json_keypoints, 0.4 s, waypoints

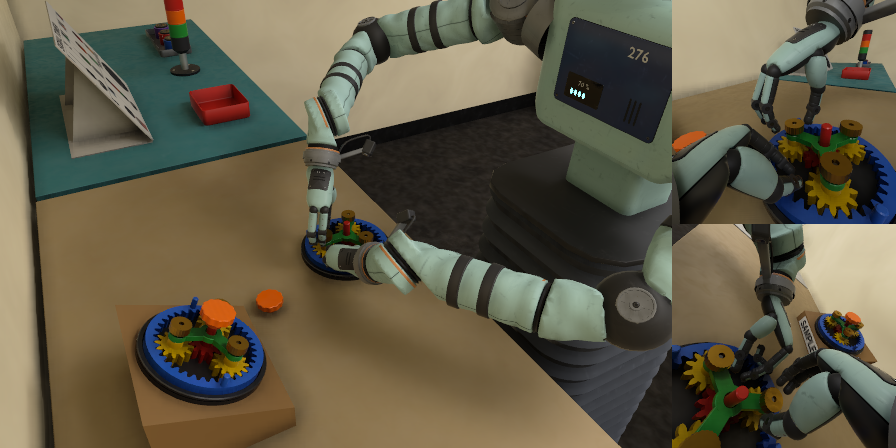R 464 -184 56, 0 1 -100, 62 79 1, 35, tips 13 16 105, 18 63 105, 4 63 105. L 440 -137 17, -39 -55 -73, -81 58 0, 0, tips 15 -31 104, 14 -48 105, 5 -37 62. Base. Camera 765 490 620, -35 -72 -60, -90 44 0
{"right": {"points": [463.6, -185.0, 176.3, 446.9, -205.6, 56.1, 480.8, -162.2, 56.6], "thumb": [12.6, 15.5, 104.7], "index": [17.9, 63.4, 104.9], "middle": [3.6, 63.0, 105.0]}, "left": {"points": [486.8, -70.1, 104.6, 431.4, -130.9, 16.6, 447.7, -142.5, 16.6], "thumb": [14.8, -31.0, 104.2], "index": [13.9, -47.7, 105.3], "middle": [5.4, -36.6, 62.0]}, "base": [0.0, 0.0, 0.000]}

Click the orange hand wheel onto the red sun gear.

{"right": {"points": [479.9, -172.7, 200.0, 451.4, -200.0, 79.8, 509.5, -145.3, 80.1], "thumb": [12.6, 2.7, 104.7], "index": [17.9, 75.5, 105.0], "middle": [3.5, 75.5, 105.1]}, "left": {"points": [500.9, -44.1, 151.6, 443.8, -104.0, 64.0, 462.9, -117.6, 63.9], "thumb": [11.8, -27.7, 104.3], "index": [13.4, -50.6, 105.3], "middle": [5.7, -37.0, 61.8]}, "base": [-0.1, 0.0, 0.000]}
